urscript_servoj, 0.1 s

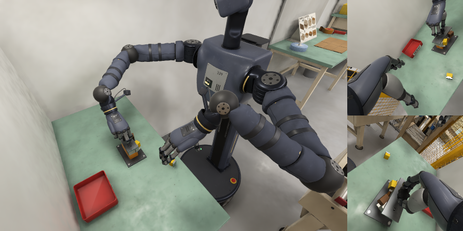R joints 90 36 -99 80 123 -59 -59, 563 -96 118, 0 0 -100, -5 100 0, 21, tips 17 30 124, 24 65 126, 5 67 124, -10 43 55, -22 42 51. L joints 71 59 -47 125 75 -87 35, 473 201 262, 0 0 -100, -91 42 0, 96, tips 15 12 123, 21 -106 124, 4 -106 125, -13 -107 122, -28 -104 102. Torso joints 719. Base. Camera 688 466 737, -43 -60 -68, -81 59 -1
servoj([1.5780, 0.6200, -1.7278, 1.4008, 2.1522, -1.0250, -1.0377]) # right
rq_move(199) # right
set_thumb([0.017, 0.030, 0.124]) # right
set_index([0.024, 0.065, 0.126]) # right
set_middle([0.005, 0.067, 0.124]) # right
set_ring([-0.010, 0.043, 0.055]) # right
set_little([-0.022, 0.042, 0.051]) # right
servoj([1.2425, 1.0238, -0.8257, 2.1851, 1.3037, -1.5196, 0.6101]) # left
rq_move(0) # left
set_thumb([0.015, 0.012, 0.123]) # left
set_index([0.021, -0.106, 0.124]) # left
set_middle([0.004, -0.106, 0.125]) # left
set_ring([-0.013, -0.107, 0.122]) # left
set_little([-0.028, -0.104, 0.102]) # left
set_torso([0.719])
set_base([0.000, 0.000, 0.0000])

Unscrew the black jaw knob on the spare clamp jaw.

servoj([1.5458, 0.5262, -1.6689, 1.2333, 2.2185, -1.2606, -1.3469]) # right
rq_move(237) # right
set_thumb([0.019, 0.062, 0.111]) # right
set_index([0.020, 0.043, 0.118]) # right
set_middle([0.006, 0.054, 0.119]) # right
set_ring([-0.011, 0.042, 0.056]) # right
set_little([-0.021, 0.042, 0.051]) # right
servoj([1.2428, 1.0239, -0.8253, 2.1852, 1.3046, -1.5200, 0.6102]) # left
set_base([0.000, 0.000, 0.0003])
